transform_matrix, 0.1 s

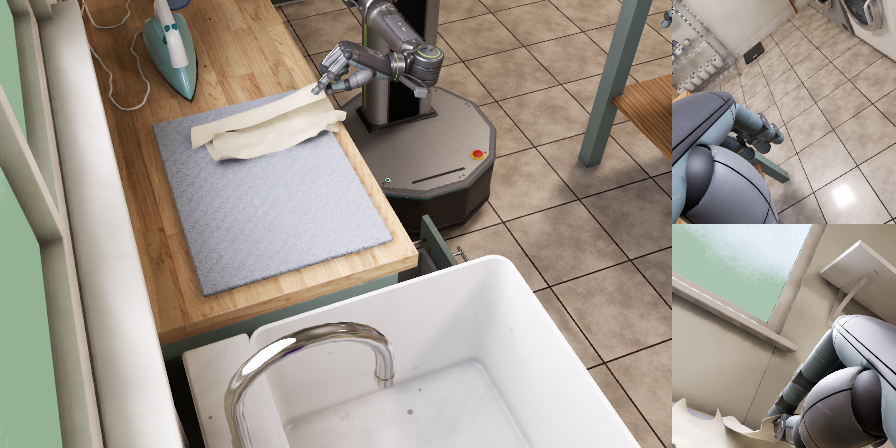R 517 -476 939, 0 -89 -45, -17 -44 88, 0, tips 11 50 147, 20 58 148, 8 53 75, -12 51 67, -26 50 61. L 729 266 1005, 0 0 -100, -100 0 0, 114, tips 18 13 147, 25 -124 148, 5 -124 149, -15 -125 145, -33 -123 122. Camera 1721 -848 1879, -64 21 -73, 34 94 -3
right matrix: 0.986 -0.167 -0.003 0.517 -0.078 -0.443 -0.893 -0.476 0.148 0.881 -0.450 0.939; gripper: 0.000; thumb: 0.011 0.050 0.147; index: 0.020 0.058 0.148; middle: 0.008 0.053 0.075; ring: -0.012 0.051 0.067; little: -0.026 0.050 0.061
left matrix: 0.000 -1.000 -0.002 0.729 -1.000 0.000 0.001 0.266 -0.001 0.002 -1.000 1.005; gripper: 0.114; thumb: 0.018 0.013 0.147; index: 0.025 -0.124 0.148; middle: 0.005 -0.124 0.149; ring: -0.015 -0.125 0.145; little: -0.033 -0.123 0.122

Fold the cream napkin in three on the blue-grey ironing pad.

right matrix: 0.995 -0.099 -0.004 0.541 -0.048 -0.450 -0.892 -0.471 0.086 0.887 -0.453 0.929; thumb: 0.020 0.068 0.141; index: 0.024 0.038 0.139; little: -0.025 0.049 0.061
left matrix: 0.000 -1.000 -0.001 0.729 -1.000 0.000 0.001 0.266 -0.001 0.001 -1.000 1.005
